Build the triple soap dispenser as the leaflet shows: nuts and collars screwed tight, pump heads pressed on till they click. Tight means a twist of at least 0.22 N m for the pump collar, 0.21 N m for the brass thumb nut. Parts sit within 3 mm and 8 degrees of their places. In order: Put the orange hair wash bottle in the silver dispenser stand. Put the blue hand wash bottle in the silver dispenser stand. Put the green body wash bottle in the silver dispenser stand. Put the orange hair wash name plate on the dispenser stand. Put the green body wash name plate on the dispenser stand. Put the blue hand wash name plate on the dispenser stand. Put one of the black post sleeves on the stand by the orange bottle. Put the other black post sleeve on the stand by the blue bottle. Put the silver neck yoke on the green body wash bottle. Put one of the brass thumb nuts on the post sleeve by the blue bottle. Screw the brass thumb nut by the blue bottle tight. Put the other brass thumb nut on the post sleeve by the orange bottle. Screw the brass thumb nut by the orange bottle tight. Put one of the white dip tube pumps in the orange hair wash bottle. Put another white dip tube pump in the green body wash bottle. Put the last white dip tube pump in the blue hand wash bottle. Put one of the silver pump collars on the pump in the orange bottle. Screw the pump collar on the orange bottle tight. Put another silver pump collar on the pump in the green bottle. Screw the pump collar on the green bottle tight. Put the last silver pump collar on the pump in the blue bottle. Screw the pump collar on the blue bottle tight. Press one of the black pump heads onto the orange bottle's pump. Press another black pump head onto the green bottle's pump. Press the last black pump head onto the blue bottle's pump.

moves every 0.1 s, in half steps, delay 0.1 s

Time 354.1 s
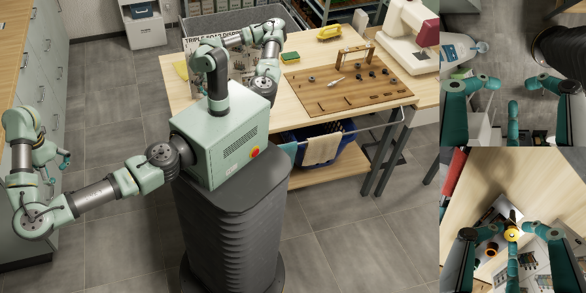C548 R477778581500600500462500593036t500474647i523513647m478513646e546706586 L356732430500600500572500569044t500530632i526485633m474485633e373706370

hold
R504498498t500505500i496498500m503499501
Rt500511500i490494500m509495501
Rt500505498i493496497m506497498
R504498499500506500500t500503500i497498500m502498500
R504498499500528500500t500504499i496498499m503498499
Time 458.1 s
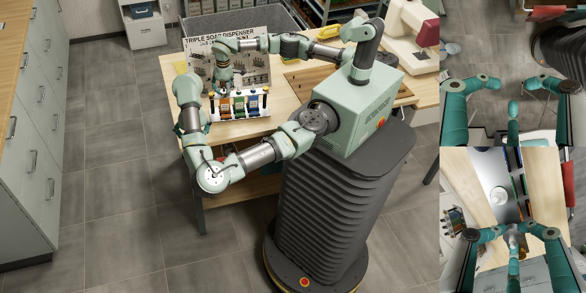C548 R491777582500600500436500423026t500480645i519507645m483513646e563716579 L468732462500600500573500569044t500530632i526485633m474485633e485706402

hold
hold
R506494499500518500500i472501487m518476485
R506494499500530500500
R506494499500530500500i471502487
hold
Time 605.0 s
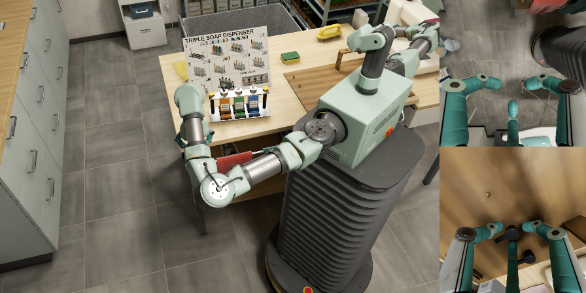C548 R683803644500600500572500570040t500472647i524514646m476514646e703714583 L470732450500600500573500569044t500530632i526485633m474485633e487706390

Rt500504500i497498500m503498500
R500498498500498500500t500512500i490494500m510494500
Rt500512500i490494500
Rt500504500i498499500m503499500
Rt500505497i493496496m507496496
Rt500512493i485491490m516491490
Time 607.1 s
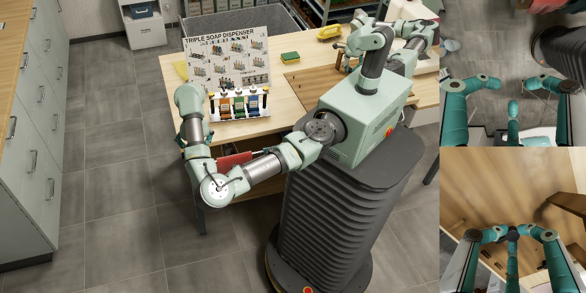C548 R645787632500600500573500568020t500482646i515508645m483509646e698714588 L470732450500600500573500569044t500530632i526485633m474485633e487706390

R371464450500504500500e426500550
R369462450
R366460449
R364464447498502500500
R362466447500504500500
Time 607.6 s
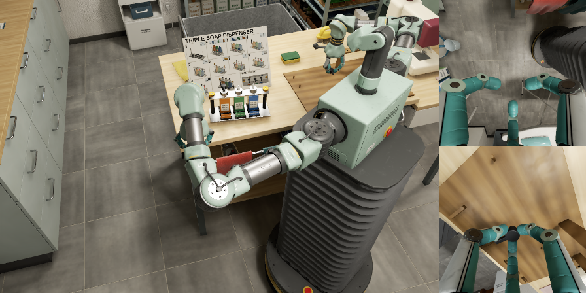C548 R619780623500600500575500566020t500482646i514509645m483509646e684714597 L470732450500600500573500569044t500530632i526485633m474485633e487706390

R364466447
R364462447500504502500
R366460449
R367462453500504502500i486491492m516491491
R367466456
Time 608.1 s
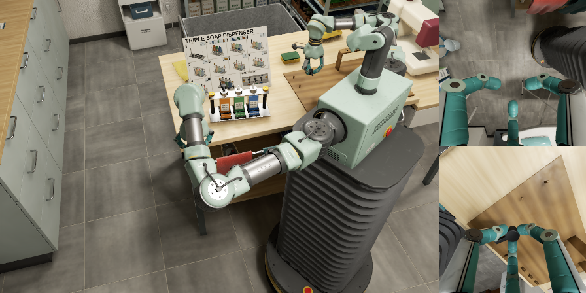C548 R592774613500600500576500564020t500482646i514509645m483509646e662714605 L470732450500600500573500569044t500530632i526485633m474485633e487706390

R365466457500504500500
R363466453
R363466453
R363468453500502502500
R363466453500504502500
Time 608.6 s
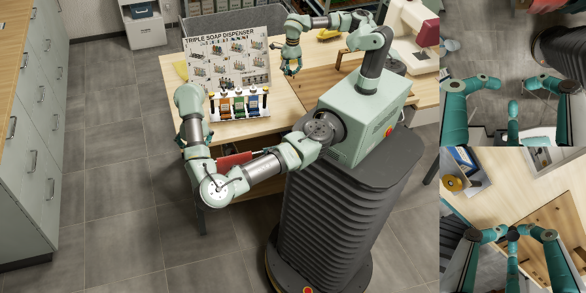C548 R565768604500600500578500563020t500482646i515508645m484509645e636711608 L470732450500600500573500569044t500530632i526485633m474485633e487706390

R363462451
R364462449500504502500
R366466449
R366472449500504500500
R366476449
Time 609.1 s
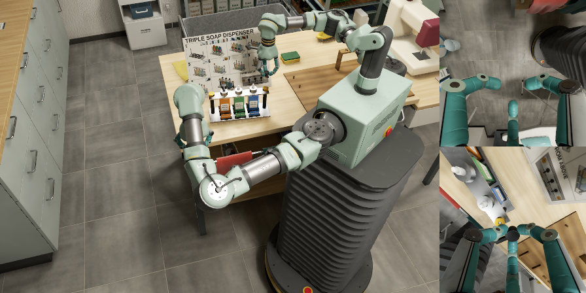C548 R538761595500600500579500561020t500482646i515508645m484509645e608706602 L470732450500600500573500569044t500530632i526485633m474485633e487706390

R369486450500504502500
R375498453t500514493i484489490m518489490
R403516464t500516492i481488488m521488488
R436528474t500518491i479487486m523487486
R468528486
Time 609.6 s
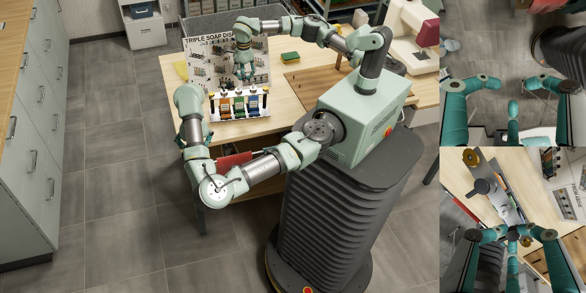C548 R512759586500600499580500559019t500482646i515508645m484509645e583704587 L470732450500600500573500569044t500530632i526485633m474485633e487706390

Rt500512494i485491491m516490491
Ri485492492m515491492
hold
hold
hold
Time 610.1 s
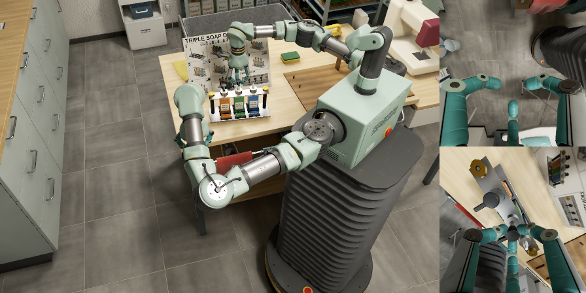C548 R508763584500600500581501559020t500482646i515508646m484509646e579706583 L470732450500600500573500569044t500530632i526485633m474485633e487706390

hold
hold
R508498501
hold
hold
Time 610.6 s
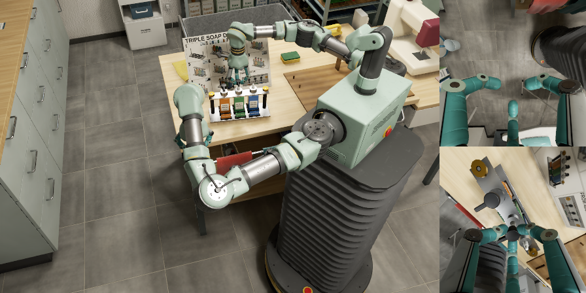C548 R508763584500600500580501559020t500482646i515508646m484509646e579706584 L470732450500600500573500569044t500530632i526485633m474485633e487706390

hold
hold
R506504499502500500500
R506510497502498502500
R508514499
R506512499
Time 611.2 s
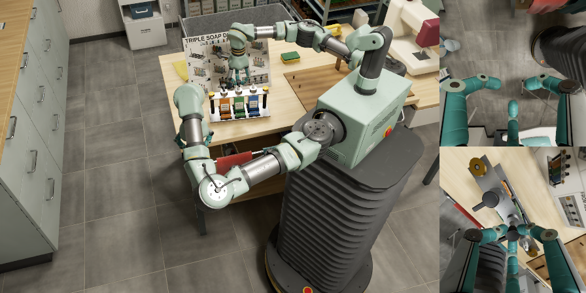C548 R508765584499600500580500560020t500482646i515508646m484509646e579707584 L470732450500600500573500569044t500530632i526485633m474485633e487706390

R506508501
R504504499
hold
Rt500513494i485491491m516489491
Rt500515492i482489489m519488488
Rt500517491i480488487m521487486
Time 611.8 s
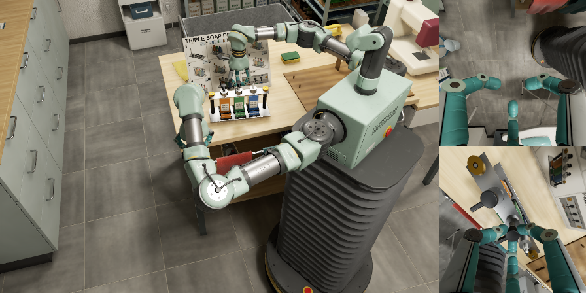C548 R508766584499600501580501560019t500482646i515508645m484509646e580708585 L470732450500600500573500569044t500530632i526485633m474485633e487706390

Rt500518490i479487486m522487485
R504504499
R504506499m522487486
R504510501e491518495
R502512502
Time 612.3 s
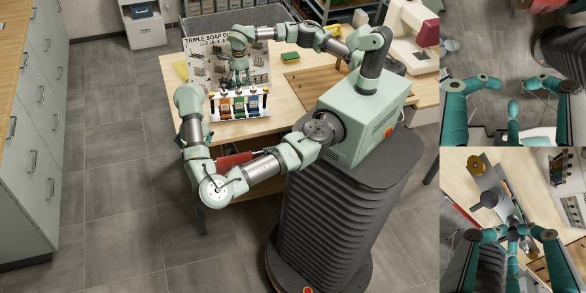C548 R508766584499600501580501560019t500483645i515508645m484509645e580708585 L470732450500600500573500569044t500530632i526485633m474485633e487706390

R502514502
R504516501
hold
R504514501
hold
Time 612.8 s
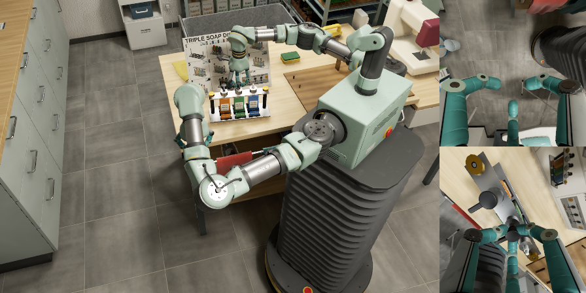C548 R508767584499600501580501560019t500483645i515508645m484509645e580710585 L470732450500600500573500569044t500530632i526485633m474485633e487706390

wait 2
R504500499
R502492500
hold
R502492500
Rt499512495i485492492m515490492
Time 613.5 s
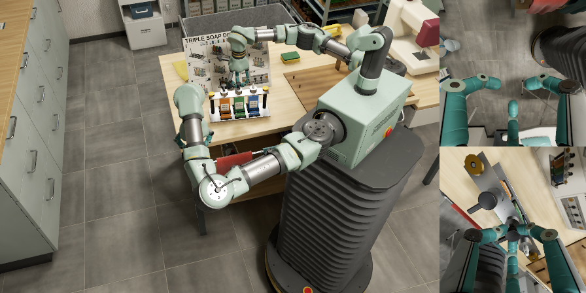C548 R508768585499600500580501560019t500483645i515508645m484509645e580710584 L470732450500600500573500569044t500530632i526485633m474485633e487706390

hold
Rt499514493i483491490m517489490
R504494499t499517491i481490488m520487487
Rt500513494i484491491m516490491
Rt500504498i495497497m506496497
Rt500499500i501500500m499500500
Rt500498500i502501500m498501500
R504492501t500497500i503502500m497502500
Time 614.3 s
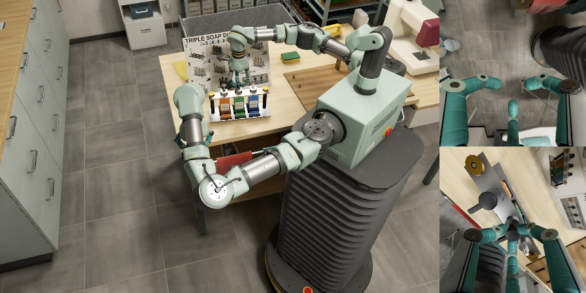C548 R508767585499600500580501560021t500481646i516508646m483509646e580710585 L470732450500600500573500569044t500530632i526485633m474485633e487706390

R506474499t500496500i503502500m497502500
R506456499t500493500i506504500m495504500
R512450500i506504501
R519458504
R533472508
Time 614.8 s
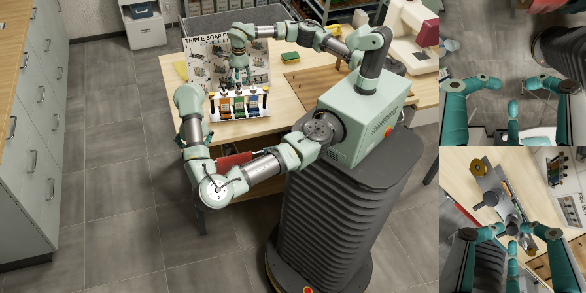C548 R508762585499600501580501560035t500474646i522512646m478513646e580706585 L470732450500600500573500569044t500530632i526485633m474485633e487706390

R546484512
R565494518500498500500t500499501m499500501
R582500524
R603508531
R621516535500498498500
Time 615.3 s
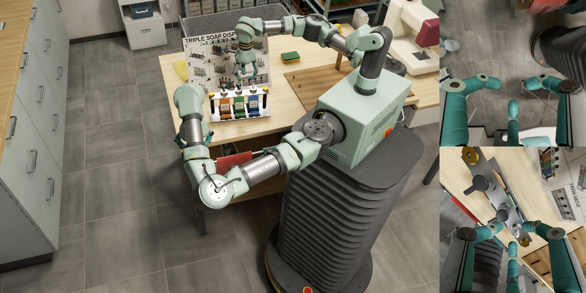C548 R517759587499600501580500561040t500472647i524513647m476514647e589705591 L470732450500600500573500569044t500530632i526485633m474485633e487706390

R636524539
R645528542500498498500e632528558
R647528544e635530549
R645526546498496500500
R643524546
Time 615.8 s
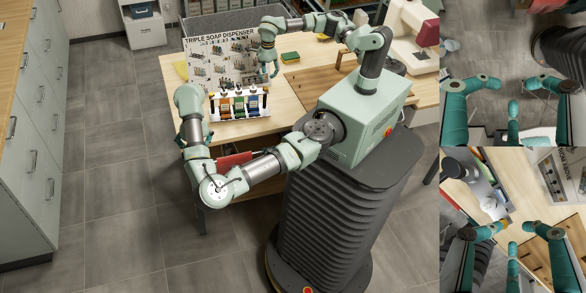C548 R542764595499600501579500561040t500472647i524513647m476514647e613708603 L470732450500600500573500569044t500530632i526485633m474485633e487706390

R643524546500496498500
R645526546
R647528546500498498500
R647528548
R647526548500498500500
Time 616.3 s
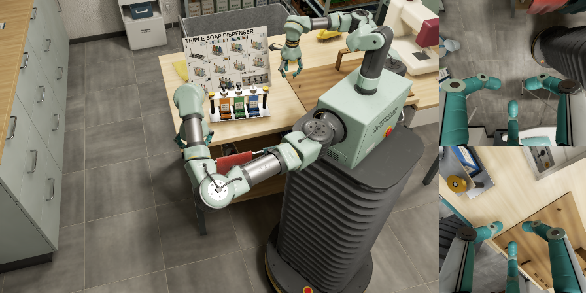C548 R570769604499600501577500563040t500472647i524513647m476514647e641712608 L470732450500600500573500569044t500530632i526485633m474485633e487706390

R646526550500496500500
R646526552
R642524550
R639520547500498498500
R637520547
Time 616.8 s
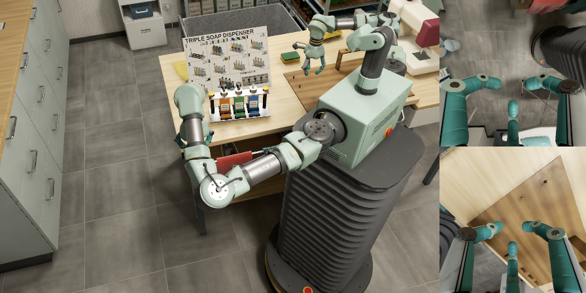C548 R601775616499600501576500565040t500472647i524513647m476514647e673713602 L470732450500600500573500569044t500530632i526485633m474485633e487706390

R639522547500498498500
R641526548
R643526548500496500500
R643526544
R640524541500496500500
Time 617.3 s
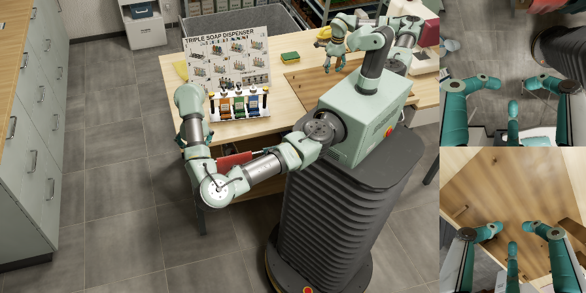C548 R625780624500600500575500566040t500472647i524513647m476514647e689713594 L470732450500600500573500569044t500530632i526485633m474485633e487706390

R640526539
R641526543
R645528544500498498500
R649528545
R649528543502496498500
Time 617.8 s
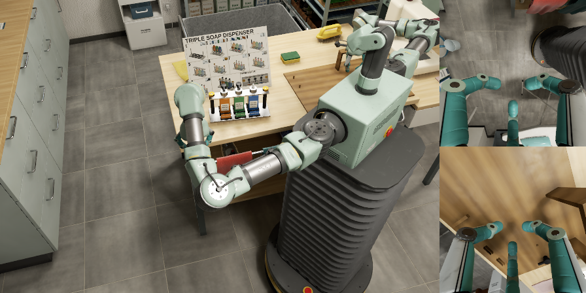C548 R652785633500600500574500567040t500472647i524513647m476514647e702713584 L470732450500600500573500569044t500530632i526485633m474485633e487706390

R647526544
R643524544
R639524547500498500500
R639520547500498500500
R633518544
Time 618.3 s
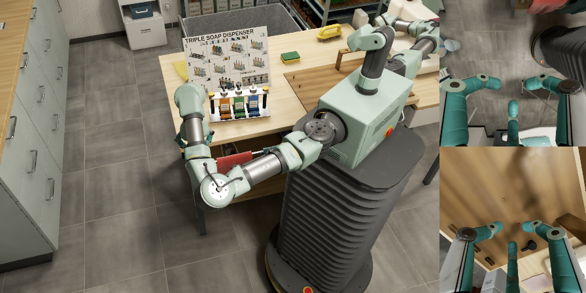C548 R681791642500600500573500568040t500472647i524513647m476514647e707712580 L470732450500600500573500569044t500530632i526485633m474485633e487706391

R613516534502498500500
R586516523
R552510513
R527504505502498498500
R512500500
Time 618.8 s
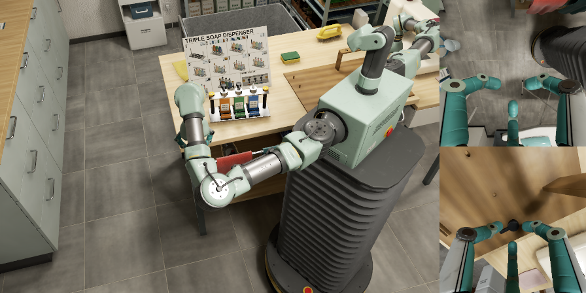C548 R701795649500600500572500569040t500472647i524513647m476514647e705713582 L470732451500600500573500569044t500530632i526485633m474485633e487706391

hold
R502498498
hold
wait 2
R498496496
hold
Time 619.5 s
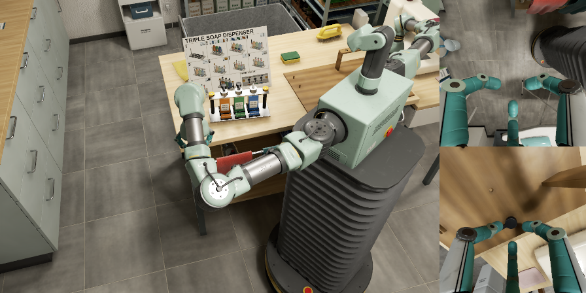C548 R703796649500600500572500570040t500472647i524513647m476514647e704713582 L470732451500600500573500569044t500530632i526485633m474485633e487706391

hold
hold
R498498498
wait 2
R498514496
R493530495
R493542495
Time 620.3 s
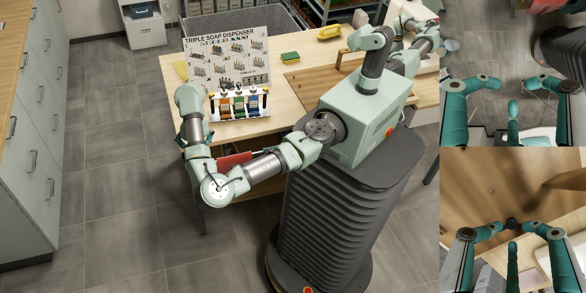C548 R702796649500600500572500570040t500472647i524513647m476514647e704713582 L470732450500600500573500569044t500530632i526485633m474485633e487706391

R493542495
R498530496500500502500
hold
hold
R499498496500500500500
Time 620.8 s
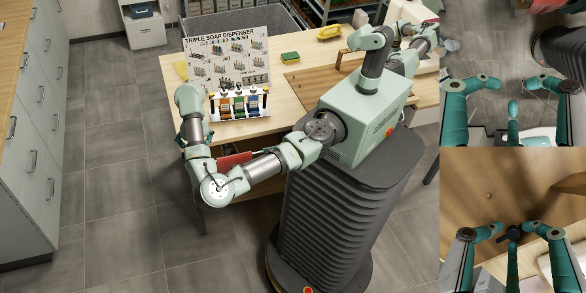C548 R701803649500600500572500570040t500472647i524513647m476514647e702715584 L470732451500600500573500569044t500530632i526485633m474485633e487706391

hold
hold
Rt500505500i496498500m505498500
R500498500500498500500t500513500i489494500m511494500
Rt500513500m511494500
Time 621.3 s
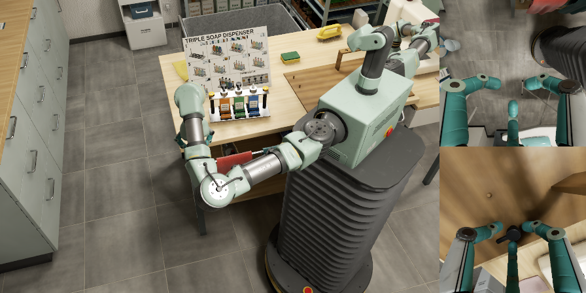C548 R701803649500600500572500570039t500473647i523513647m476513647e702715584 L470732450500600500573500569044t500530632i526485633m474485633e487706391

R498494498500500500500t500504498i495497498m505497498
R499478496t500510495i487493493m513492493
R497460494t500517490i479488486m522487485
R491454493t500520489i475486484m526486483
R480456488t500519490i476487485
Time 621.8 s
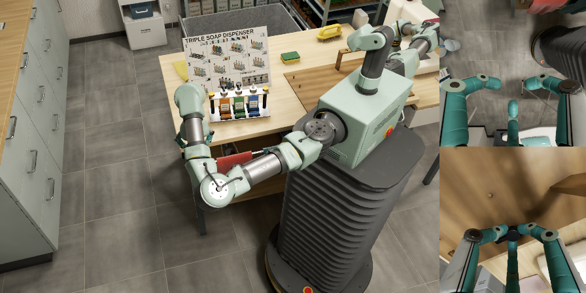C548 R701801649500600500571500570020t500483646i515509646m484509646e703715583 L470732451500600500573500569044t500530632i526485633m474485633e487706391

R451462480m525486484
R422464470500502500500
R392466459e514494484
R375466451500504500500e509498489
R368464446e503500496
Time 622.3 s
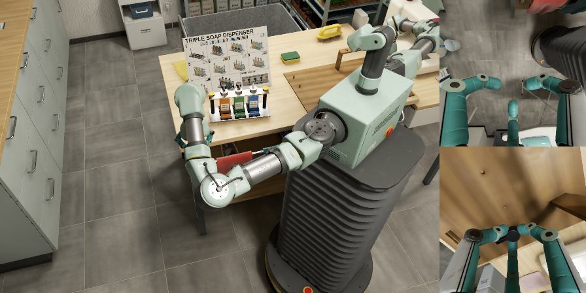C548 R690794645500600500572500570019t500483645i515509646m484509646e707712580 L470732450500600500573500569044t500530632i526485633m474485633e487706391

R368462444500504500500e495500505
R368466446
R366472447
R364474449498504502500
R365472451
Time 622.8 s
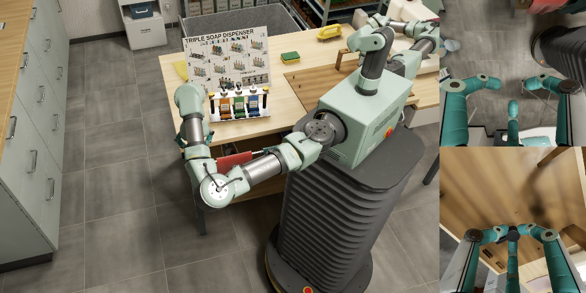C548 R664788635501600500573499568019t500483645i515509646m484509646e706712581 L470732450500600500573500569044t500530632i526485633m474485633e486707391

R361466451500504502500e450508547
R358464448e438504552
R356462446500504500500e429502558
R357464442e419500561
R362464445
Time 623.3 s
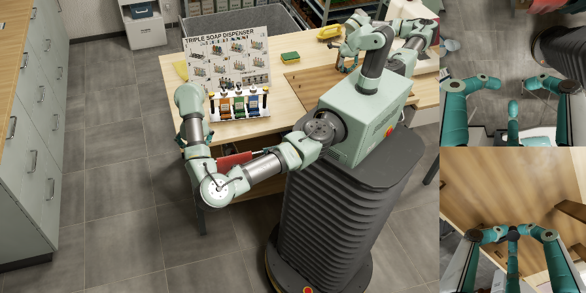C548 R636782625500600500575500566019t500483645i515509646m484509646e696713589 L470732450500600500573500569044t500530632i526485633m474485633e487706390

R364466447500502500500
R366468447500504500500
R366470443
R366470443
R366468447500502502500
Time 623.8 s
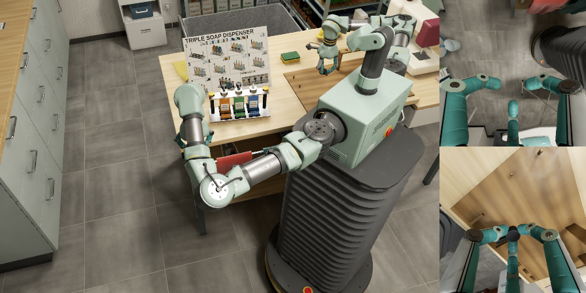C548 R609776615500600500576500565019t500483645i515509646m484509646e678714600 L470732450500600500573500569044t500530632i526485633m474485633e487706390

R366468449500504502500
R367468451
R365470451
R365470451500502500500
R365470451500504500500
